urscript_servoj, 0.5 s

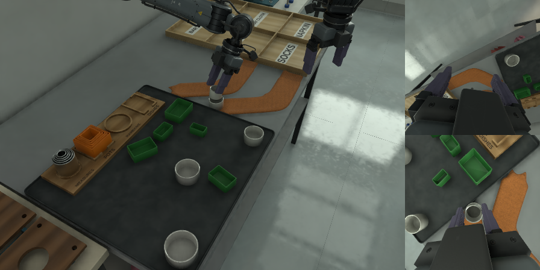R joints -7 51 -63 123 21 -96 131, 195 -280 91, 7 -42 -90, -99 -14 -1, 43. L joints 13 -6 -43 101 11 -115 33, 390 -38 231, 0 0 -100, 0 -100 0, 94. Torso joints 595. Base. Camera 992 -665 744, -65 28 -71, 39 92 0
servoj([-0.1202, 0.8895, -1.0987, 2.1453, 0.3645, -1.6738, 2.2853]) # right
rq_move(140) # right
servoj([0.2293, -0.1039, -0.7483, 1.7648, 0.1890, -2.0100, 0.5792]) # left
rq_move(0) # left
set_torso([0.595])
set_base([0.000, 0.000, 0.0000])

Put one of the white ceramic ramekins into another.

servoj([-0.1218, 0.8838, -1.0925, 2.1403, 0.3647, -1.6717, 2.2789]) # right
rq_move(158) # right
servoj([0.2286, -0.1041, -0.7475, 1.7646, 0.1890, -2.0094, 0.5784]) # left
set_base([0.000, 0.000, 0.0004])
